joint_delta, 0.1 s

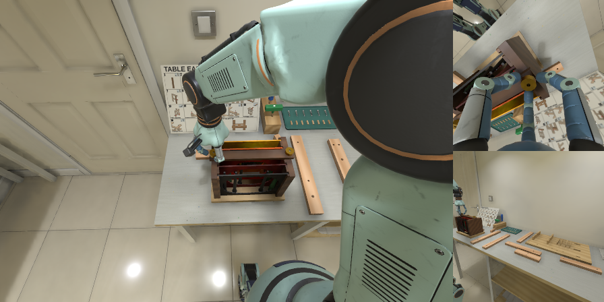R joints -36 18 108 -5 49 11, 366 269 231, 0 -1 -100, 88 48 0, 31, tips 0 -24 146, 20 12 147, -20 12 146. Torso joints 302. Base. Camera 40 213 742, 54 3 -84, 5 -100 0

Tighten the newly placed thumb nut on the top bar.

R500500501499499346501t500500500i500500500m500499500 B500500500
